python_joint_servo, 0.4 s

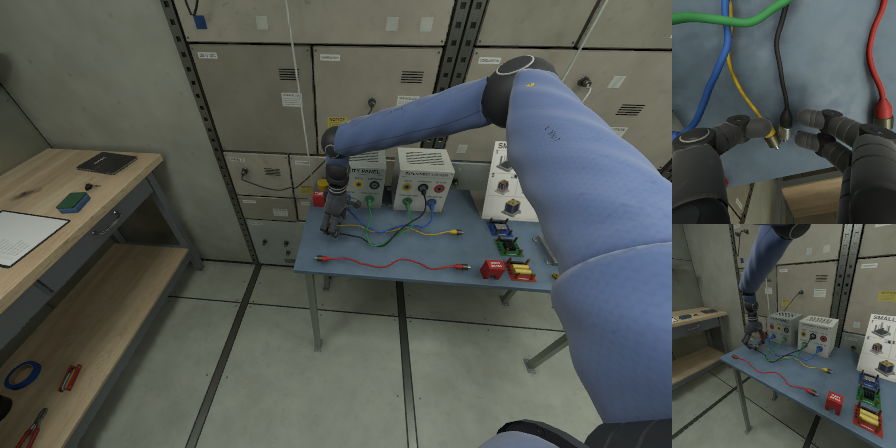R joints 97 23 -121 85 -61 8 7, 854 -135 32, 2 2 -100, -82 57 -1, 28, tips 0 -26 158, 15 24 160, -15 25 160. Torso joints 752. Base. Camera 136 -21 756, 71 -11 -70, -16 -99 0
arm.servo_j([1.687, 0.409, -2.115, 1.480, -1.064, 0.136, 0.114])
arm.gripper.move(0.028)
arm.move_thumb(0.000, -0.026, 0.158)
arm.move_index(0.015, 0.024, 0.160)
arm.move_middle(-0.015, 0.025, 0.160)
torso.move(0.752)
base.move(0.000, 0.000, 0.000)

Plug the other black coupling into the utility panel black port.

arm.servo_j([1.663, 0.400, -2.113, 1.481, -1.051, 0.107, 0.134])
arm.move_index(0.015, 0.025, 0.160)
arm.move_middle(-0.015, 0.024, 0.160)
